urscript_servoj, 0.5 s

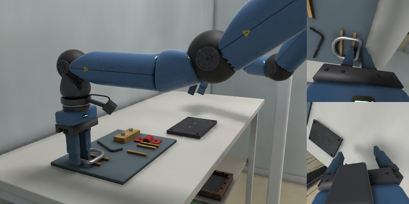R joints 30 32 79 29 -110 -58, 585 -392 934, 21 42 -89, 63 -75 -20, 94. L joints 2 47 45 0 -92 -4, 686 238 872, 0 0 -100, 4 100 0, 26. Torso joints 681. Camera 240 760 1159, 42 -88 -22, -91 -43 0
servoj([0.5312, 0.5507, 1.3771, 0.5140, -1.9178, -1.0047]) # right
rq_move(0) # right
servoj([0.0357, 0.8117, 0.7897, -0.0015, -1.6044, -0.0753]) # left
rq_move(185) # left
set_torso([0.681])

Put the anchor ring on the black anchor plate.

servoj([0.0349, 0.8111, 0.7862, -0.0015, -1.5988, -0.0745]) # left
rq_move(255) # left
